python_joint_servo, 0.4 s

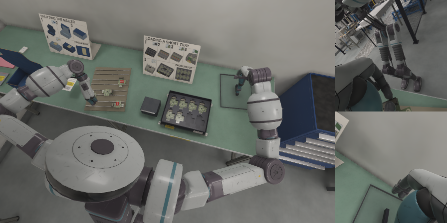R joints 81 63 -36 95 63 -78 21, 787 -484 238, 0 0 -100, 100 0 0, 119, tips 21 -14 152, 30 130 154, 6 130 155. L joints 120 81 -101 110 122 -95 -110, 483 439 128, 2 1 -100, 74 67 2, 0, tips 24 -44 133, 27 -71 135, 9 -55 81. Torso joints 453. Base. Camera 103 -201 1112, 39 11 -91, 25 -97 -1
right.servo_j([1.420, 1.099, -0.628, 1.664, 1.092, -1.370, 0.364])
right.gripper.move(0.119)
right.move_thumb(0.021, -0.014, 0.152)
right.move_index(0.030, 0.130, 0.154)
right.move_middle(0.006, 0.130, 0.155)
left.servo_j([2.096, 1.417, -1.764, 1.918, 2.131, -1.655, -1.912])
left.gripper.move(0.000)
left.move_thumb(0.024, -0.044, 0.133)
left.move_index(0.027, -0.071, 0.135)
left.move_middle(0.009, -0.055, 0.081)
torso.move(0.453)
base.move(0.000, 0.000, 0.000)

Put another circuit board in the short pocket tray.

right.servo_j([1.423, 1.100, -0.626, 1.665, 1.093, -1.372, 0.364])
left.servo_j([2.128, 1.320, -1.795, 1.987, 2.157, -1.253, -1.422])
left.move_thumb(0.025, -0.048, 0.132)
left.move_index(0.028, -0.067, 0.134)
left.move_middle(0.009, -0.055, 0.080)
torso.move(0.451)
